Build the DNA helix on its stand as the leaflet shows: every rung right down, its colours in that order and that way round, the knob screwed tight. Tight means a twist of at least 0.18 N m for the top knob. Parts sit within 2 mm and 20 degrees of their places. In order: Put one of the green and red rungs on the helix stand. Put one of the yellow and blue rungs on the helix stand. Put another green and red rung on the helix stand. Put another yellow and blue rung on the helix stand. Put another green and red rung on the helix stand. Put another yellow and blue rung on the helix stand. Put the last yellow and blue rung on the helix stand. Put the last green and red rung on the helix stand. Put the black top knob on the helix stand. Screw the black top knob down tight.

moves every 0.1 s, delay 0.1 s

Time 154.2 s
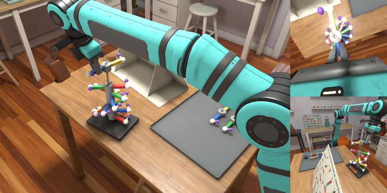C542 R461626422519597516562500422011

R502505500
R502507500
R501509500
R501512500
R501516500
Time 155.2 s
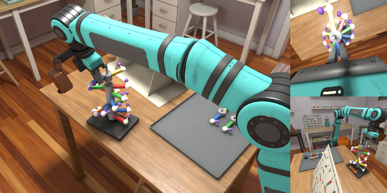C542 R461637422519597516562500422011

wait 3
R501499500
hold
hold
R501501500
R501502500
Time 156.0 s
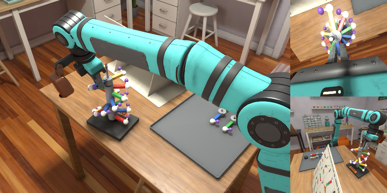C542 R461641422519597516562500422011

R502503500
R502503500
R502502500
R501501500
hold
hold
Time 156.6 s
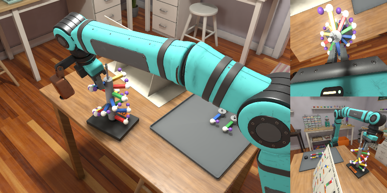C542 R461642422519597516562500422011

R501500500500500500520
hold
hold
R502497499
hold
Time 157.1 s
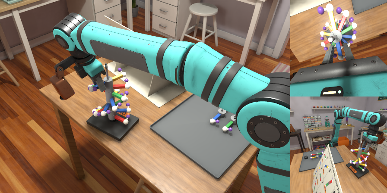C542 R461643423520597516562500422031

hold
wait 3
R500492499
R499484498
R498473496
R498465494
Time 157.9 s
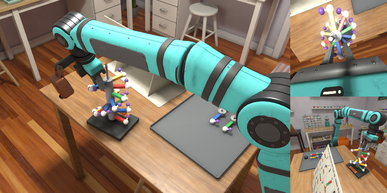C542 R461641422519597516562500422031

R503457486
R510454478500499500500
R526462473500498500500
R541475473500497500500
R553492479
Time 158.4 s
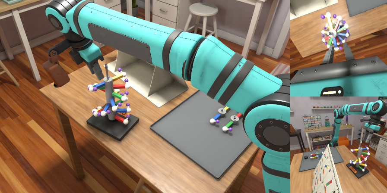C542 R463624416519597516563500423031

R558502484499498500500
R560510490499498500500
R561513495499498500500
R561516499500498500500
R559518501
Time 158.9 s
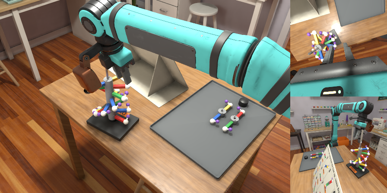C542 R486625409518597516566500425031

R558520504500498500500
R557522506
R557523508
R556525508500499500500
R556525510
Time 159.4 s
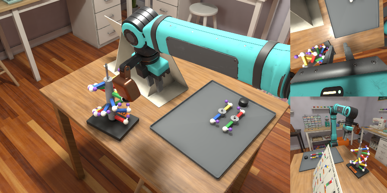C542 R511635411518597516568500426031

R555526511
R554527512500499500500
R553528513
R553529515
R552530517501499499500
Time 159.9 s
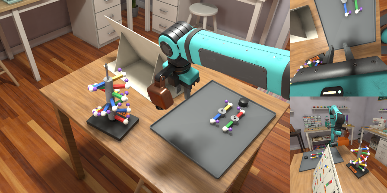C542 R534646416517597516569500427031

R551532518
R549534518
R547536518
R544538518
R542540518500500500500
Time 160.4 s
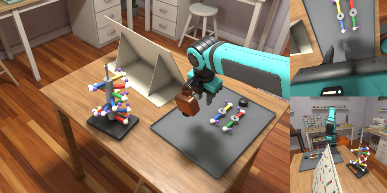C542 R556661423517597517570500428031

R538541518
R531540515
R523537511
R513531507
R507525504
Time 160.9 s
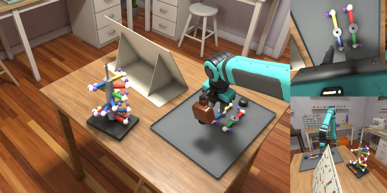C542 R571678430517597517570500428031

R503520502
R501517500
R500515500
R500513499
R500510499
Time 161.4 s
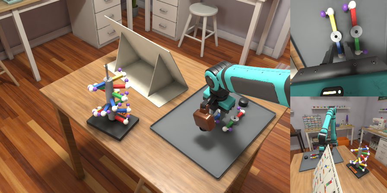C542 R573688431517597517570500428031

R500506499
hold
hold
R500499499500500500469
hold
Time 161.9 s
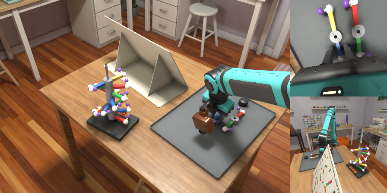C542 R573691431517597517570500428031

hold
hold
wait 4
R499499499
hold
hold
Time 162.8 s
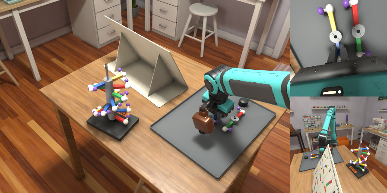C542 R573691431517597517570500428011

hold
R500494499
R500488498
R498479498
R497473497
R493465496
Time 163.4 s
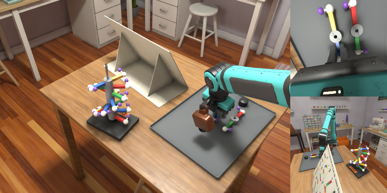C542 R572687431517597517570500428011

R490459494
R484451491
R479447489
R474446487500499500500
R471447487500498500500
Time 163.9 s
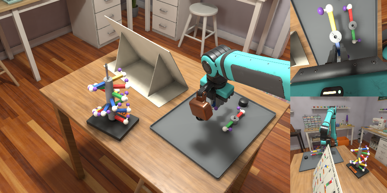C542 R566668428518597517570500428011

R467449486500497500500
R464451486500496500500
R461453486500496500500
R459455487500495500500
R456458487500495500500
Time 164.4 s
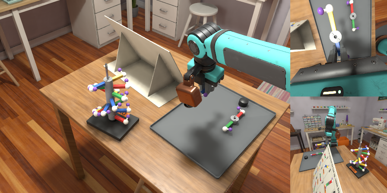C542 R551647422517597518573500432011

R454460488500494500500
R451463488500493501500
R450465489500492501500
R448467490500492501500
R447469491500492500500
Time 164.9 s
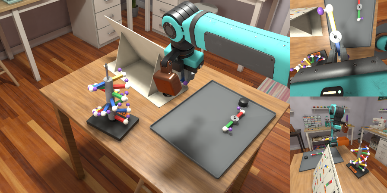C542 R531631418515597520579500439011

R445471493500491500500
R444474494500491500500
R443476496500490501500
R443479498500490501500
R442482499500489500500
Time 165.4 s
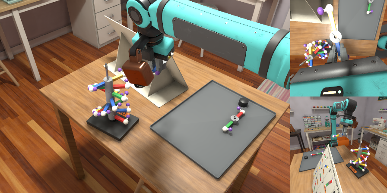C542 R507619416512597521587500450011

R441484501500489500500
R439488502500488500500
R440491504500488501500
R444497505500489501500
R451501506500491501500
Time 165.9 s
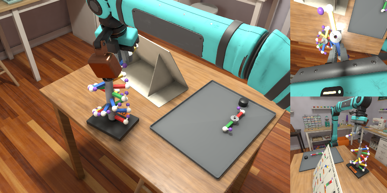C542 R481614417509597523594499466011

R461507506501493501500
R471510505
R482511503
R491510502500499500500
R497507501
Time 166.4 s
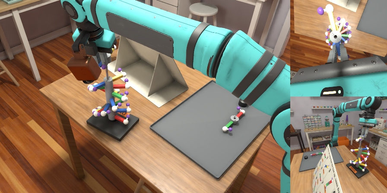C542 R466618419506597524596500473011

R500505501
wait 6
R502498500
hold
R503498500
hold
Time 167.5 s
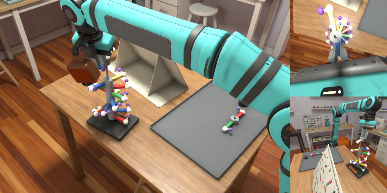C542 R465620420507597524596500474011

hold
hold
R501500500
R501502500
R502503500
R502504500
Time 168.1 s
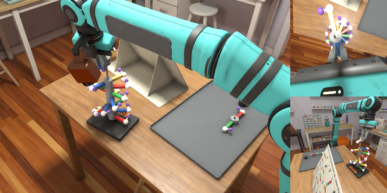C542 R465620420507597524596500474011

R502504499
R501505499
R501505499
R501504500
R501502500
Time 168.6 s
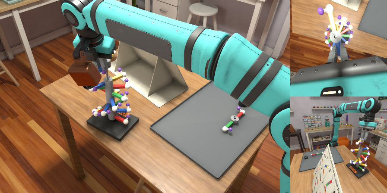C542 R465623420507597524596500474011

R502501500
hold
hold
hold
hold
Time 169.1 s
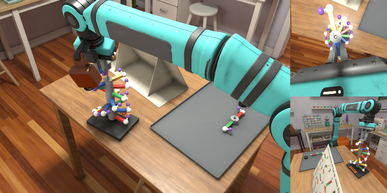C542 R465624420507597524596500474011

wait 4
R501499500
R500500499
R500501499
R501501499
R502502500
R501502500
R501503500
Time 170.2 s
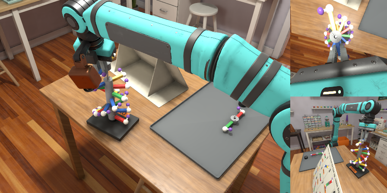C542 R465625420507597524596500474011

hold
R501502499
hold
hold
R501499499
R502497499
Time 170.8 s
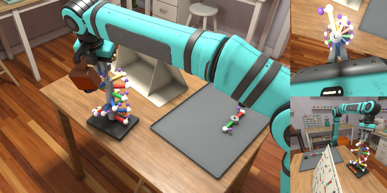C542 R465626420507597525596500474011

hold
R502498500
R502499500
R501501500
R501502499
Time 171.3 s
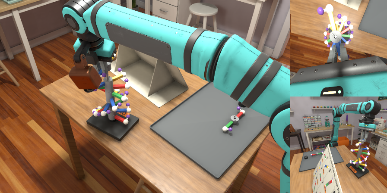C542 R465626420507597524596500474011

R501502499
hold
hold
hold
R502500500
R502502500
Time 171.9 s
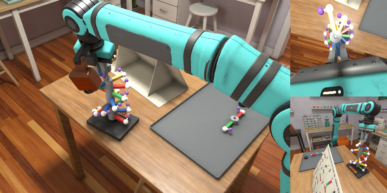C542 R465627420507597524596500473011

R502504500
R501507500
R501511500
R501514500
R501515500
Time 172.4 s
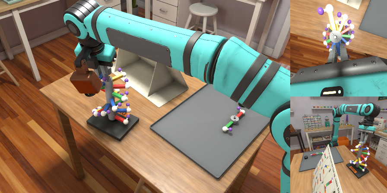C542 R465630420507597524596500474011

R501514499
R501509499
hold
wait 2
R502501500
R502502500
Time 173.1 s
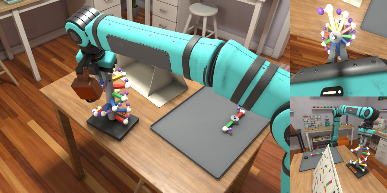C542 R465635420507597524596500473011

R502503500
R501502499
R501502499
hold
R501500500
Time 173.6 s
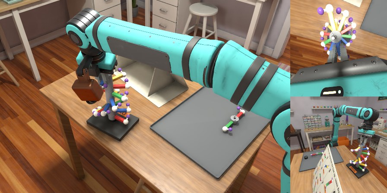C542 R465636420507597524596500473011

hold
hold
R501500500500500500520
hold
hold
hold
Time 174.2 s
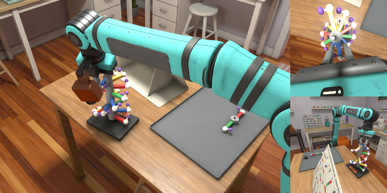C542 R465637420507597524596500473031

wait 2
R501491499
R501484497
R501473495
R503466492
R513462485500503501500
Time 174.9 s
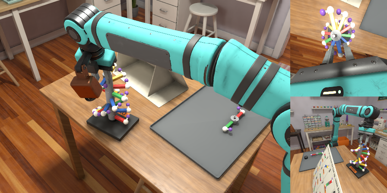C542 R465631419507597524596500473031

R526464478500507500500
R541474475500510500500
R552488478500512500500
R558502484500512500500
R560509489500512500500
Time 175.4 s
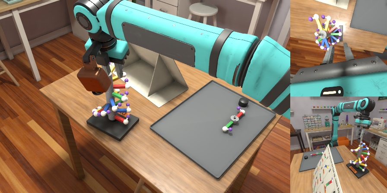C542 R479621410509597523593500463031

R560513492499511500500
R560516494499511500500
R560518497500510500500
R559519499500509500500
R558521501500508500500
